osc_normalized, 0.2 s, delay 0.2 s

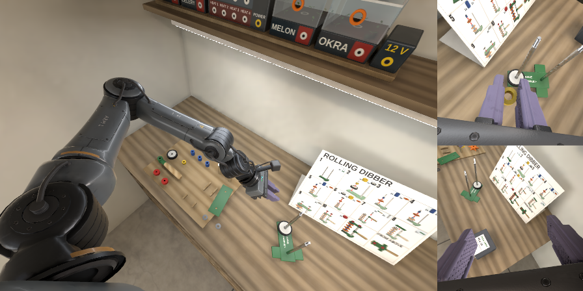R 543 -398 553, 30 66 -69, 94 -10 32, 94. L 491 173 241, 51 -49 -71, -69 -73 0, 20. Base. Camera 200 63 837, 32 52 -79, 85 -53 0

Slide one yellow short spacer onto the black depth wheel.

[0.000, 0.000, 0.000, 0.000, 0.000, 0.000, -1.00, 0.061, -0.146, 0.009, 0.000, 0.000, 0.000, 0.81, 0.000, 0.000, 0.000]
